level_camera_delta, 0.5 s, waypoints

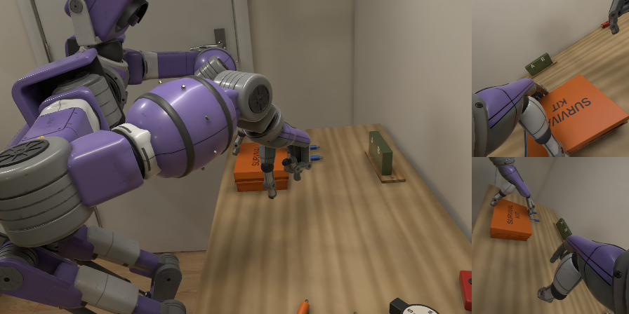R 52 348 642, 0 100 0, 69 0 73, 39, tips 15 9 124, 15 84 126, 6 43 74, -10 41 66. L 22 398 908, -1 100 -8, -100 -1 10, 96, tips 15 19 120, 21 -113 121, 4 -113 122, -12 -113 119. Base. Camera 451, -5 41 91, 99 11 0

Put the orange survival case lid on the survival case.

R500500500500500500499t500500500i500500500m500500500r500500500 L500503500t498466505i499520505m501515502r500509503
